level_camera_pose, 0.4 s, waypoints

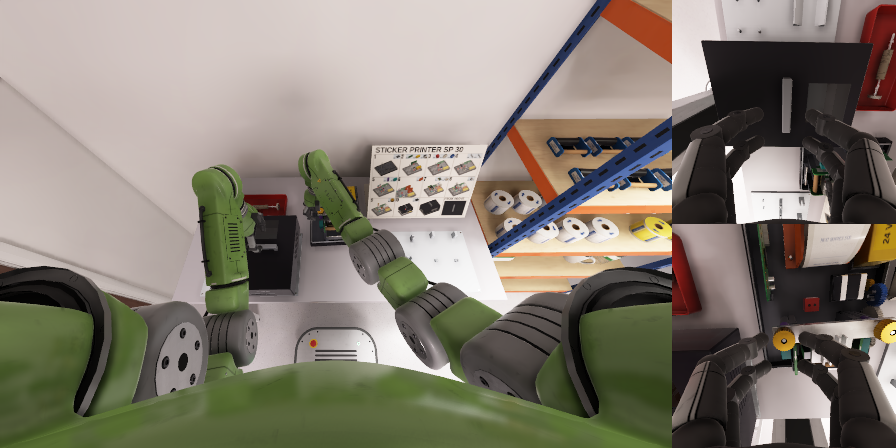R -59 714 452, 0 100 0, 100 0 0, 33, tips 18 -24 147, 18 24 147, -18 24 146, -18 -23 146. L -251 625 309, 0 100 0, 0 0 100, 46, tips 18 31 147, 18 -31 147, -18 -31 146, -18 31 147. Base. Head 0 60. Camera 827, 0 87 50, 100 0 0
R485679363500600500600500500033t500500500i500500500m500500500r500500500 L437656327500600500500500600046t500500500i500500500m500500500r500500500 B500500500 E500500

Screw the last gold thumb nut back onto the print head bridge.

R485679363500600500600500500020t500506500i500493500m500496500r500504500 Lt500499500i500500499
